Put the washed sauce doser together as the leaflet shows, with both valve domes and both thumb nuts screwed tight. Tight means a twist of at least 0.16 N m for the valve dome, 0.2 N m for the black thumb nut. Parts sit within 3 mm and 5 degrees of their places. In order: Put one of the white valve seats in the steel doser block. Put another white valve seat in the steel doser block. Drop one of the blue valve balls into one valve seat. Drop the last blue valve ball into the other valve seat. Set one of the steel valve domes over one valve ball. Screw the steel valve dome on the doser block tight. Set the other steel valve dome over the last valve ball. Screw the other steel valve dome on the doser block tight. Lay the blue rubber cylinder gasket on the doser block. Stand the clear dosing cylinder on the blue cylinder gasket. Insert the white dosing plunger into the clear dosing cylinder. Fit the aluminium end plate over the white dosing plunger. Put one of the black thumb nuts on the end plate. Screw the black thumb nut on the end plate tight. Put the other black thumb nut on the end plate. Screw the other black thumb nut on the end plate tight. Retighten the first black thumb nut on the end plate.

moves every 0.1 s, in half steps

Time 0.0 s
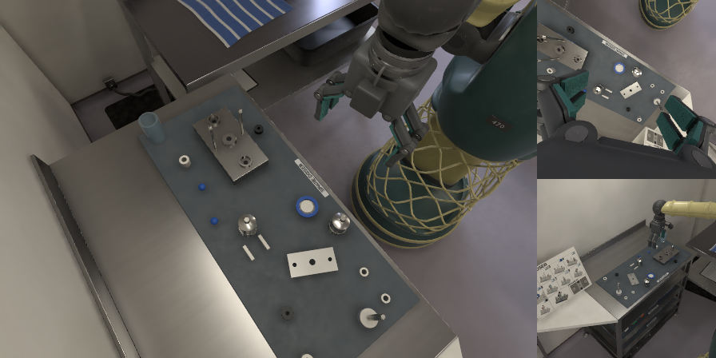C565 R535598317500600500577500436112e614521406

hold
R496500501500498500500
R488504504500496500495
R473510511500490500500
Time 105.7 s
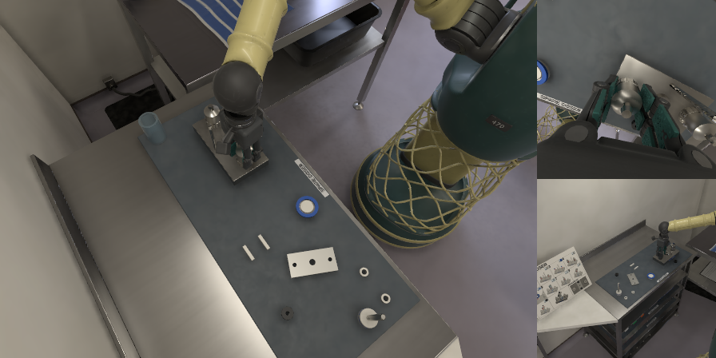C565 R486665346500600500429500571038e528575454

R504502499
R504504499
hold
R502502500
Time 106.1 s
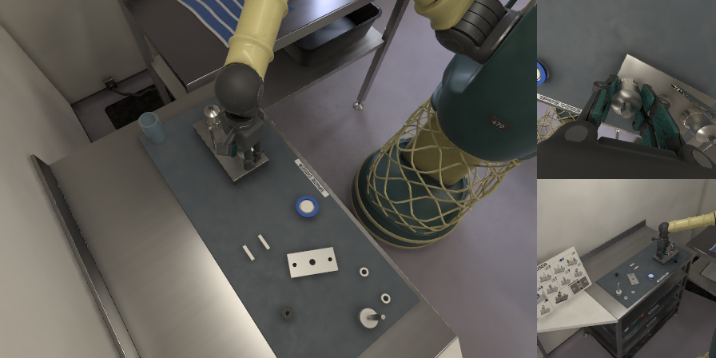C565 R487666346500600500429500571038e528575454

R502504500
R502506500
R502504500
R502504500
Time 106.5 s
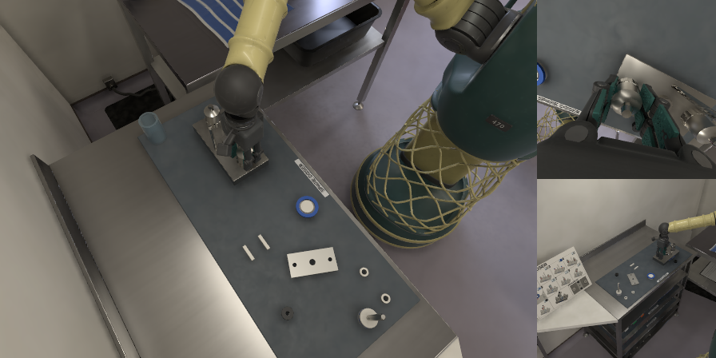C565 R487667346500600500429500571038e528575454

hold
hold
R502504500500516500500e498504500
R502504500500536500500
R502504500500564500500
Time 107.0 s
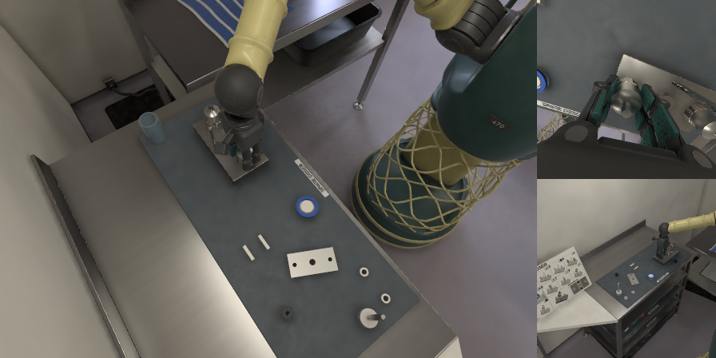C565 R487667346500600500439500579038e528575454

R502504500500588500500
R504504499500602500500
R502504500500604500500e526460473
R504504499500604500500
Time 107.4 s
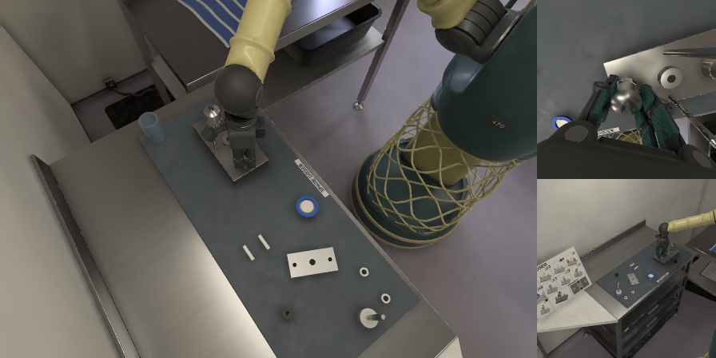C565 R487667346500600500504500600038e533567449

R504504499500604500500
R504504499500604500500
R502504500500604500500e533458458
R502502500500604500500
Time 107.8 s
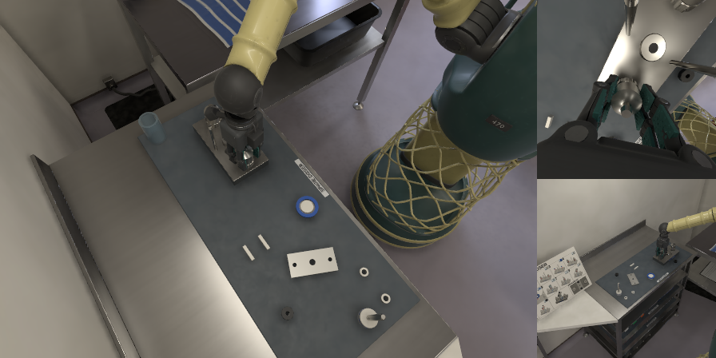C565 R487667346500600500572500569038e540557441

R502502500502604500500
R504502499502602500500
R504502497502602500500
R504502499502604500500e544468436
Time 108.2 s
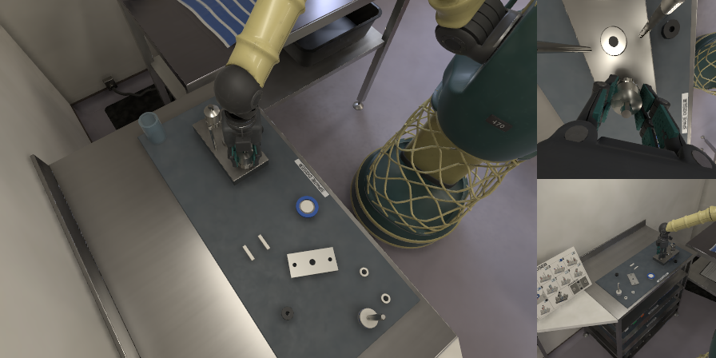C565 R487667346500600499600500509038e550548429

R502502500502604500500
R502502500502602500500
R504502499502602500500
R502502498502604500500
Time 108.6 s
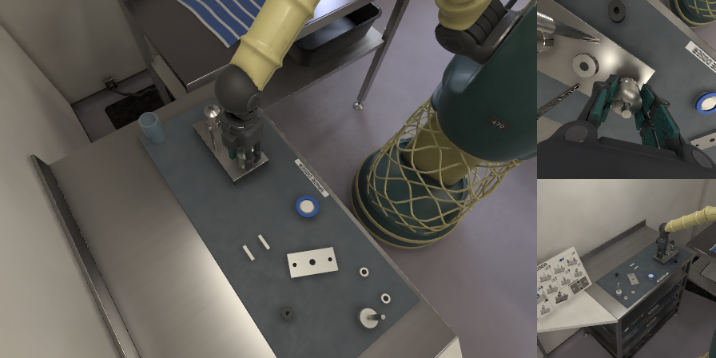C565 R487668346500600499571500430038e560542415

R502502498502604500500
R502500498502602500500
R504500497502602500500
R504500499502602500500
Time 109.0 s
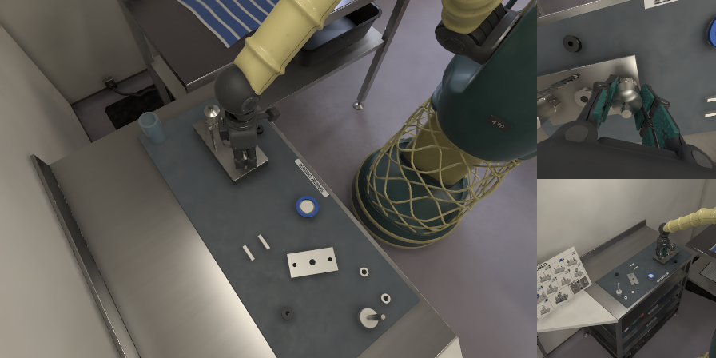C565 R487668346500600500502500400038e570540398

R504500499500602500500e540504426
R504500499502602500500
R504500499502602500500
R504500497502602500500
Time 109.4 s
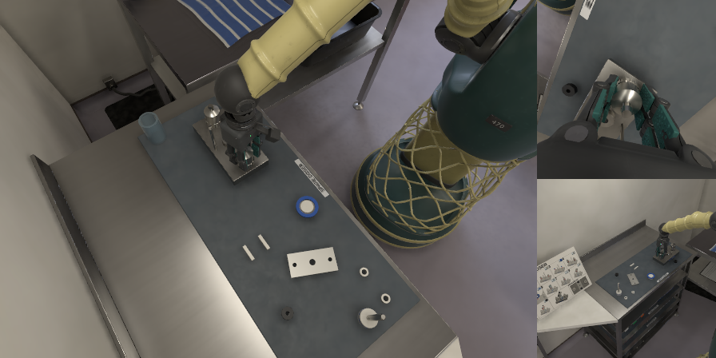C565 R487668346500600500432500427038e579541382

R504500497502602500500
R504500499502602500500
R502500500502602500500
R504500499502602500500
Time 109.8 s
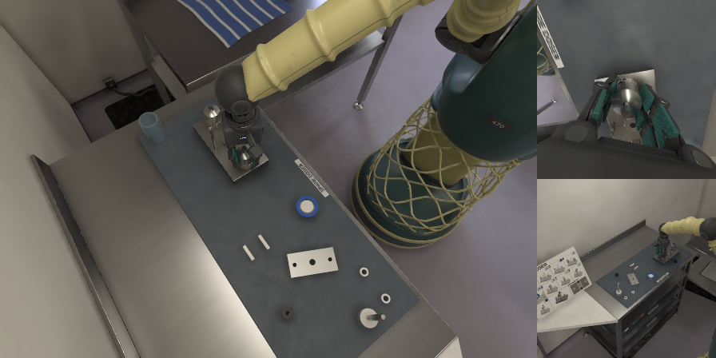C565 R487668346500600499400500494038e588547367

R504500499502602500500
R504500499502602500500
R504500499502602500500
R504500499502602498500
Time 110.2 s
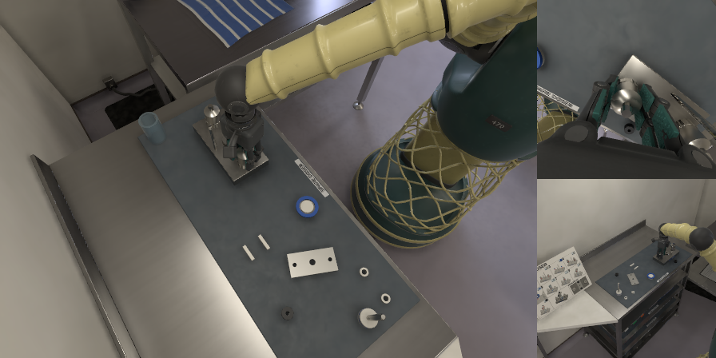C565 R487668346499600500424500565038e594555352

R504500499500598498500
R504500499500574498500
R504500499500548498500
R504500499500524500500
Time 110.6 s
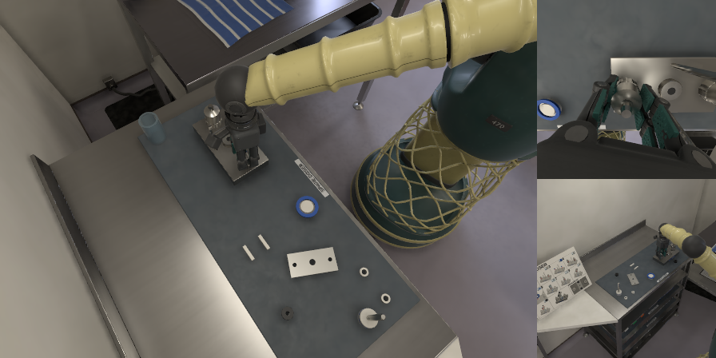C565 R487668346500600500471500596038e598562344

hold
hold
hold
hold
R504500499500498498515
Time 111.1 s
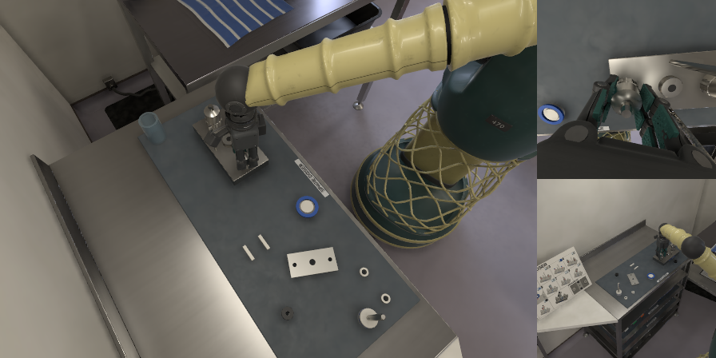C565 R487668346499600500475500597038e598563344

R504498499500498498514
hold
hold
R500500500500500500500
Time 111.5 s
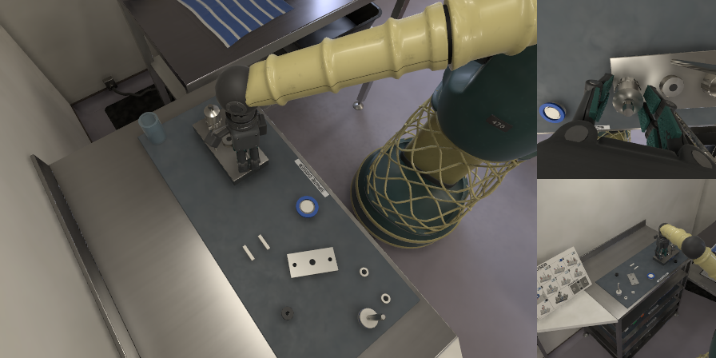C565 R487668346500600500474500597052e598562344

hold
R500500500
hold
hold
hold
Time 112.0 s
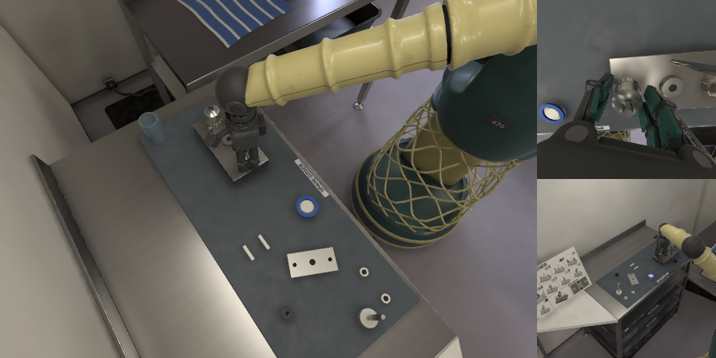C565 R487668346500600500474500597052e598563344

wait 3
R500500500
hold
hold
R500500500500484500500
R500498500500464500500
R500498502500436500500
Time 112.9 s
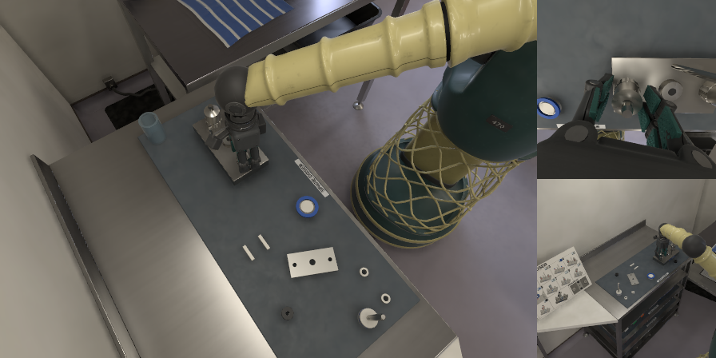C565 R487668346500600500462500593052e597561346

R500498502500410500500
R502498500500398500500
R500498500500394500500
R500500500500394500500
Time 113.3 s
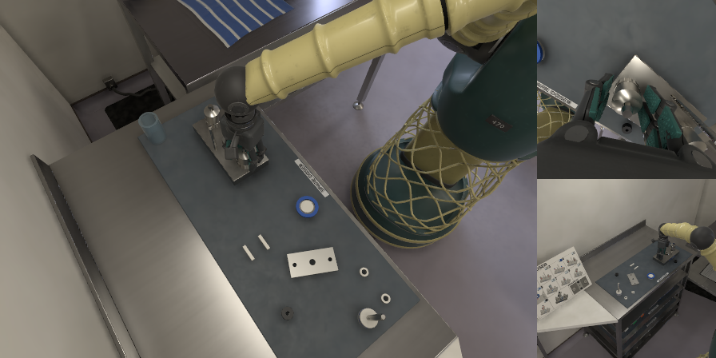C565 R487668346500600500415500553052e592552357

R500500500500394500500
R502498500500396500500
R502498500500396500500
R500498500500396500500
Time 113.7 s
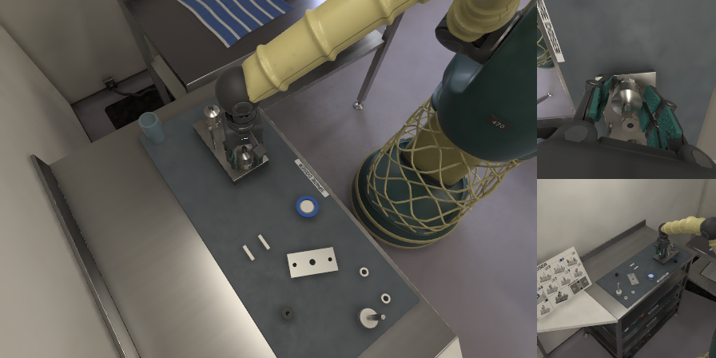C565 R487668346500600500405500467052e585545372

R500500500500396498500
R500500500500396498500
R500498500500396500500
R502498500498396500500
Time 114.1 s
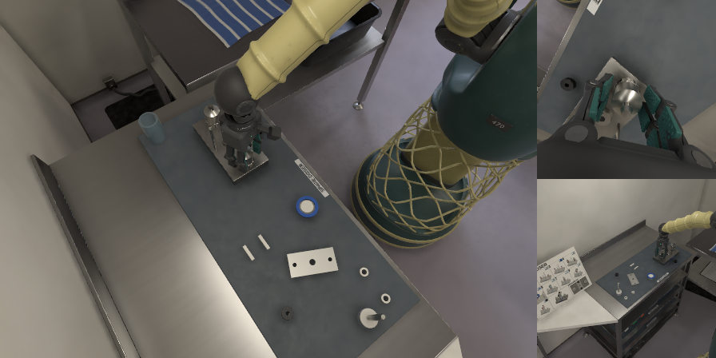C565 R487668346500600501456501410052e576541388

R502498498498396500500
R500500500500396500500
R500500500500394500500
R502500500500394500500
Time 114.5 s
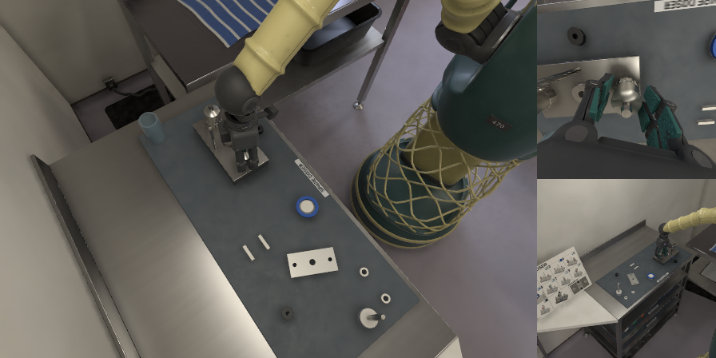C565 R487668346500600500533500406052e566540404

R500500500500396500500
R500498500500396500500e448522578
R502500500500396500500
R502500502500396500500
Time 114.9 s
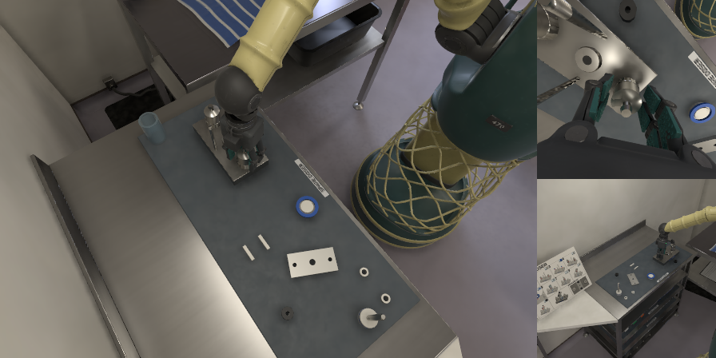C565 R487668346500600500590500457052e556545421

R502500500500396500500
R502500500500396500500
R500500500500396500500
R500500500500396500500e451546561
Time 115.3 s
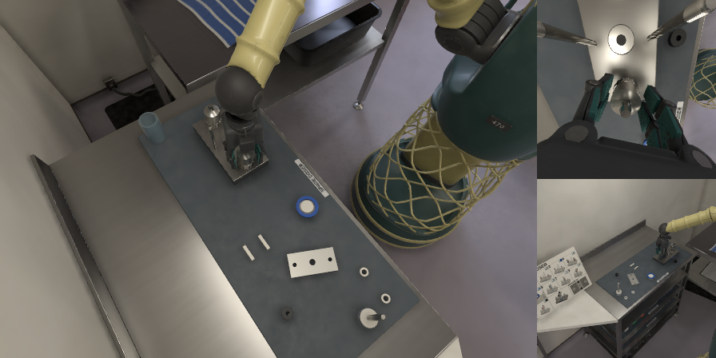C565 R487668346500600500594500534052e546552434

R500500500500396500500
R500500500500394500500
R502500500500394500500
R502498498500396500500
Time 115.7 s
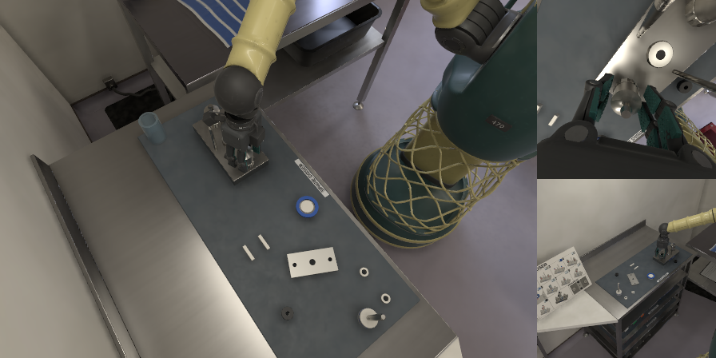C565 R487668347500600500542500591052e537562445

R502498500500396500500e466548536
R500500500500396500500
R500502500500396500500
R502498500500394500500
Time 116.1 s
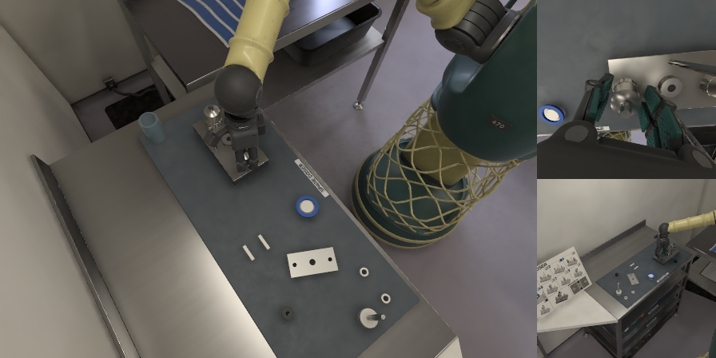C565 R486668347500600500466500594052e530571452

R502498500500400500500e476542524
R502498500500424500500
R500500500500450500500
R502500500500476500500
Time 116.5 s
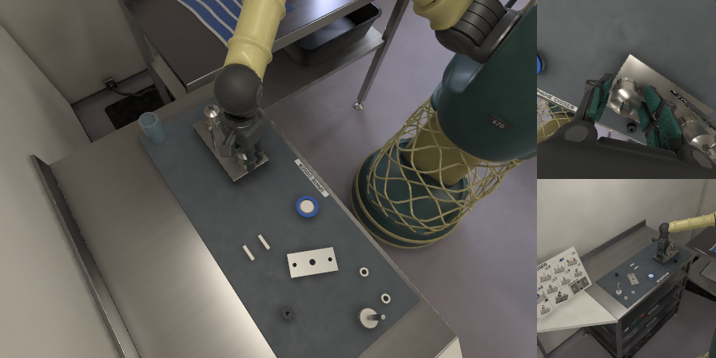C565 R486668347500600500420500560052e527578456

hold
hold
hold
R502500500500500500482
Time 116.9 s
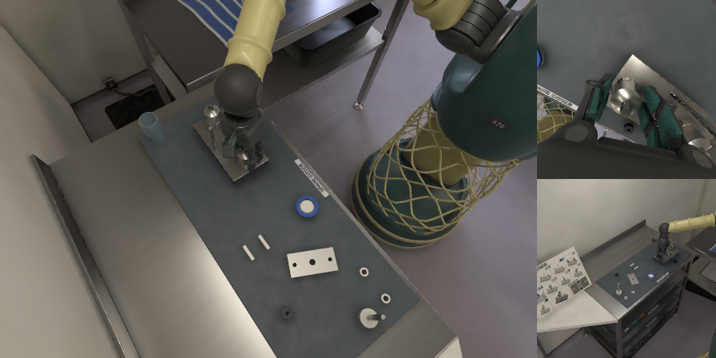C565 R486668347500600500418500557052e526578456

R502498500
hold
hold
hold
hold
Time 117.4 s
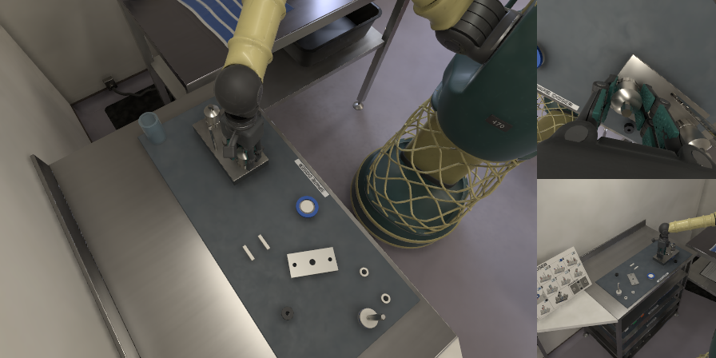C565 R487668347500600500418500557039e526578456

R500500500500516500500
R500502498500536500500
R500502498500566500500e510480486
R500502498500592500500
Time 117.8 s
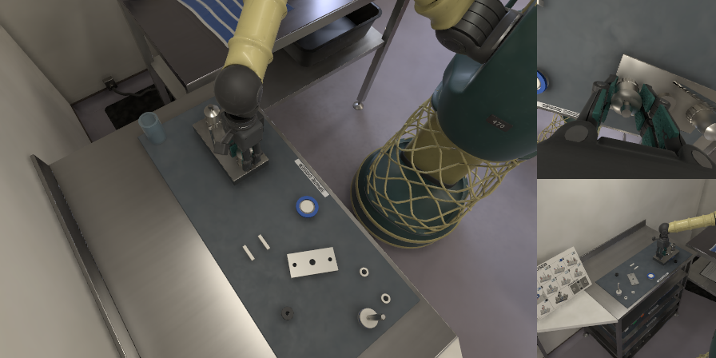C565 R487668347500600499444500583039e528576454

R500502500502604500500
R502502500502606500500e526460473
R502502500502604500500
R500502500502604500500
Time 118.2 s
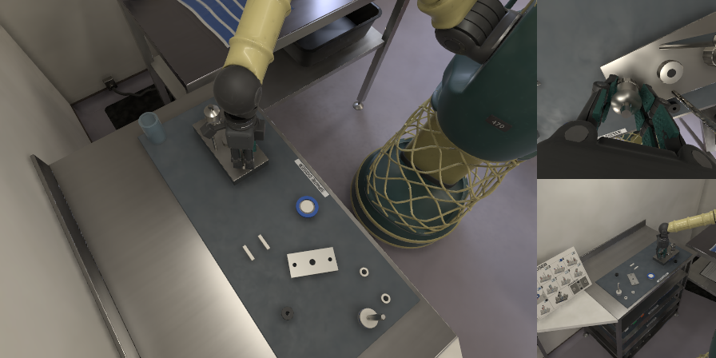C565 R487668346501600499518500598039e533567449

R502500500502606502500
R502500500502606502500
R502500500502604500500e537456455
R502500500502604500500
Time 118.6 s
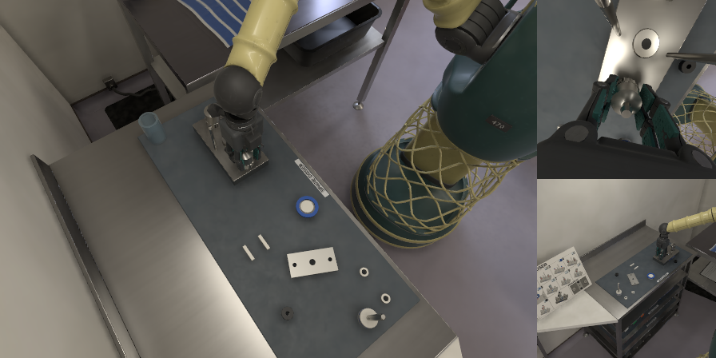C565 R487668346500600499583500556039e541557440

R502500500502606500500
R502500500502606500500
R502500500502604500500e544462438
R500500500502604500500
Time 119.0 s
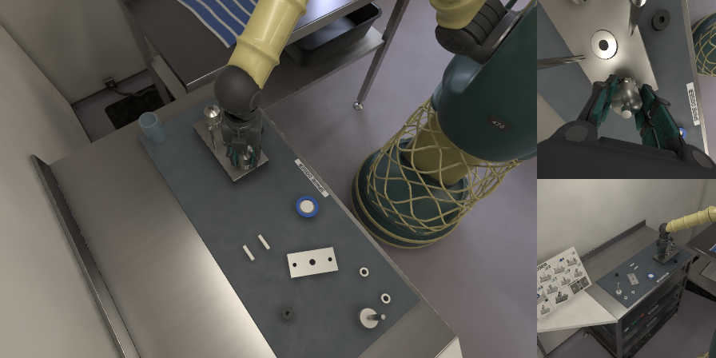C565 R487668346500600499600500491039e550548428

R500498500502606500500
R500498500502606500500
R500498500502604500500e547478427
R500498500502604500500
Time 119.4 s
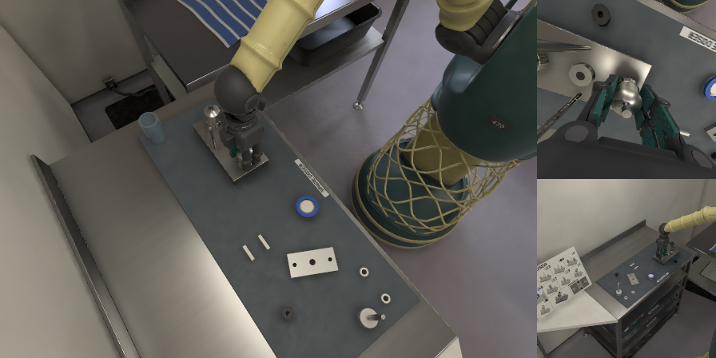C565 R487668346501600499556499417039e560542413

R500498500502604500500
R500498500502604502500
R500498500502606502500
R500498500502606500500e546502421
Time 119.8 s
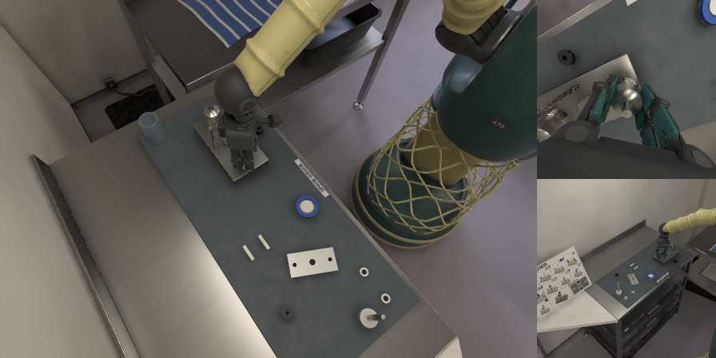C565 R487668346500600499480499402039e571540397

R500498500502604500500
R500498500502604502500
R500498500502604502500
R500498500502604500500
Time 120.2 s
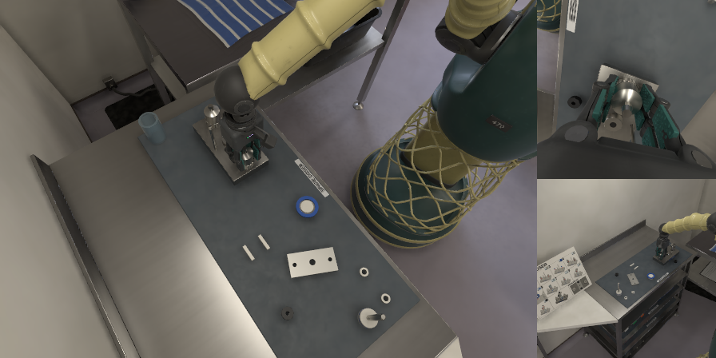C565 R487668346500600499417500445038e580542380

R500498502502606500500
R500498502502606500500
R500498500504604499500
R500498500504604499500
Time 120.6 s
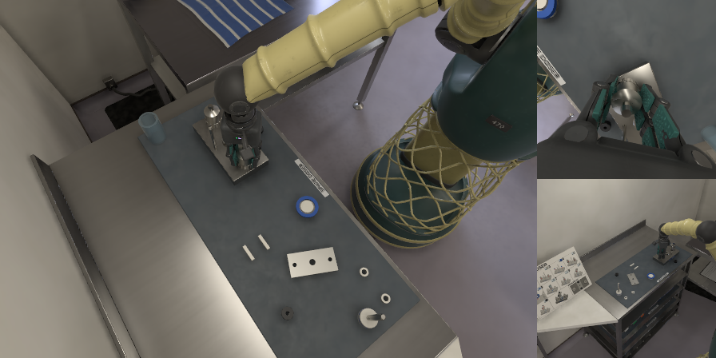C565 R487668347500600499402501520039e588549364

R500498500502604500500
R500498500502604502500
R500498502502604502500
R500498502502600500500
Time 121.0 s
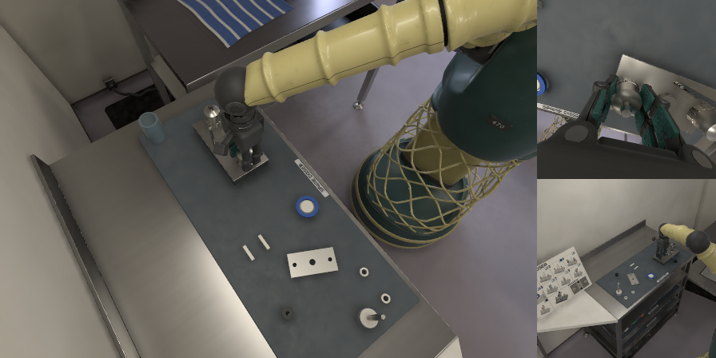C565 R487668346500600500445500583038e595558350

R500500500500578500500
R500500500500550502500
R500500500500524502500
hold
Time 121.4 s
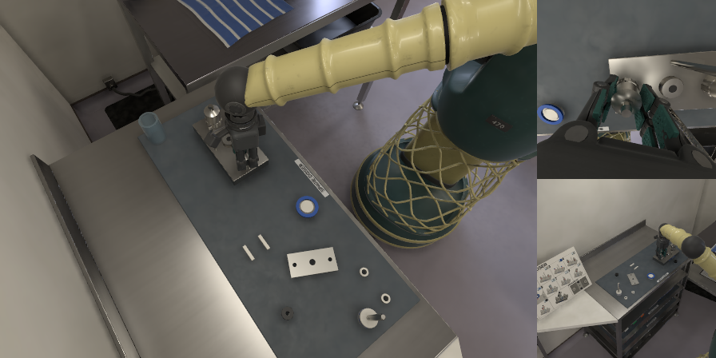C565 R487668346500600500475500597038e597563344

hold
R500500500502498500515
R500500500502498500513
hold
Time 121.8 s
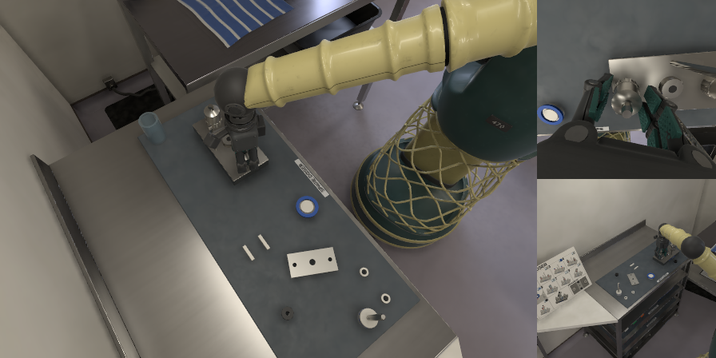C565 R486668346500600500474500597052e597563344

hold
hold
hold
R502500500500484500500
R502500500500464500500
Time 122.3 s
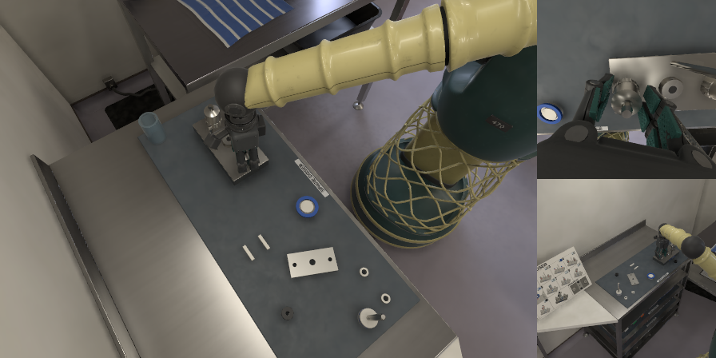C565 R487669346500600501470499595052e597562344

R500498502498436500500
R500498502500410500500
R500498500500398500500
R502500498500394500500
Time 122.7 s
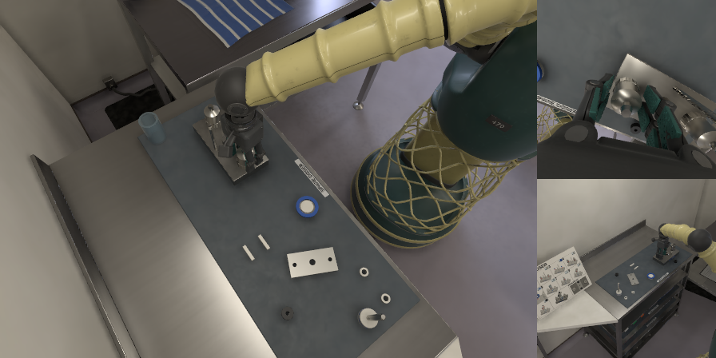C565 R487669347500600500421500561052e593555354

R502500500500394498500
R500498500500396500500
R498498500500396500500
R502500500500396500500
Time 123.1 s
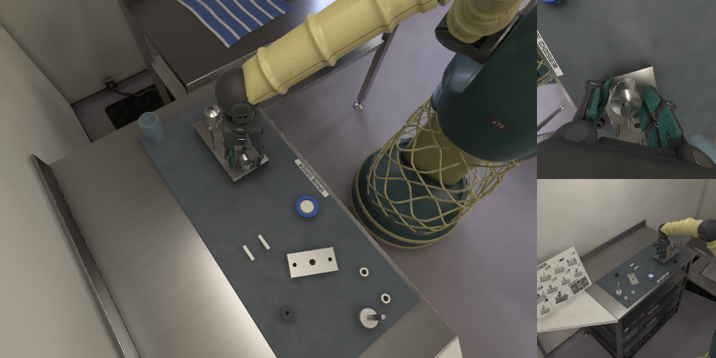C565 R486669347500600500401500487052e586547368

R502500500500394500500
R502498500500394498500
R502498500500396498500
R500498500498396500500
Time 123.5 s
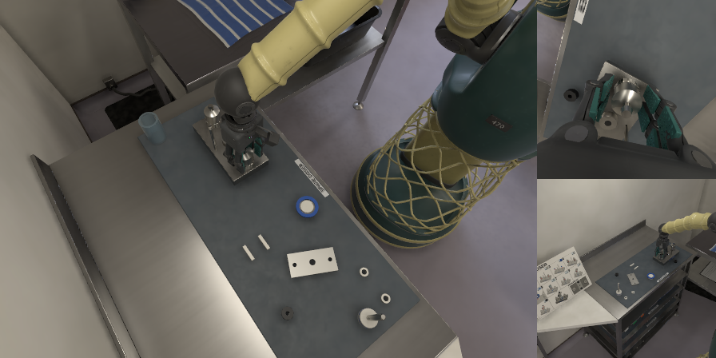C565 R487669346500600500440500420052e578542384

R500498500500396500500
R500498500500396500500
R502500500500396500500
R502500500500396500500
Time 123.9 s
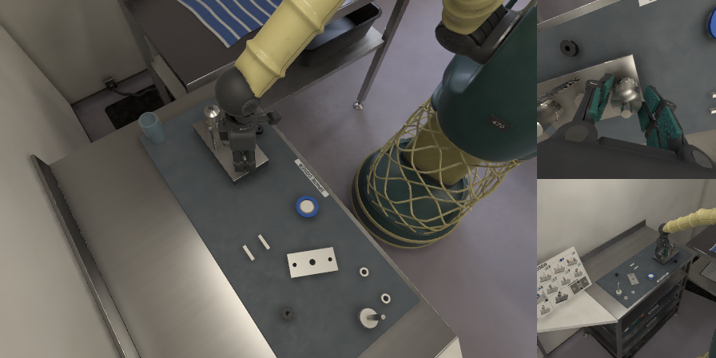C565 R487669346500600500504500400052e568540400

R502498500500396500500e447512582
R500498500500396498500
R498500502500396498500
R500500500500394500500
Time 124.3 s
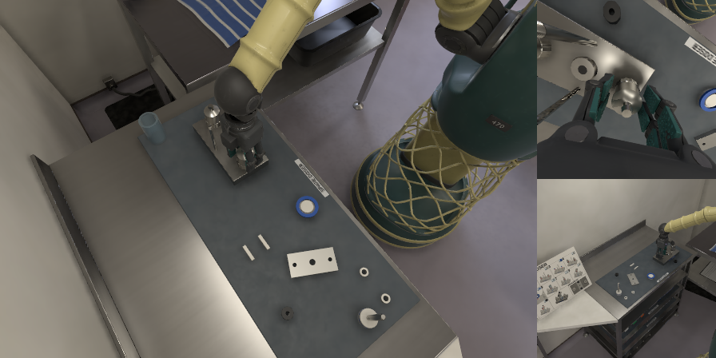C565 R487668347500600500580500440052e557544417

R502500498500396500500
R502498500500396500500
R502500500500396500500
R502500500500396500500
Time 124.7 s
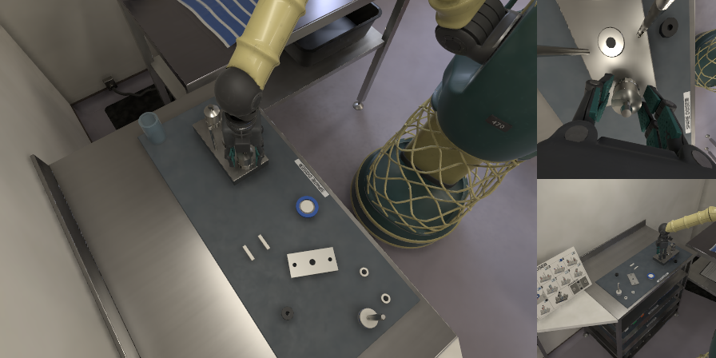C565 R487668347500600500599500515052e548550431

R502500498500396500500e451546561
R502500500500394498500
R500502502500394498500
R500500500500396500500
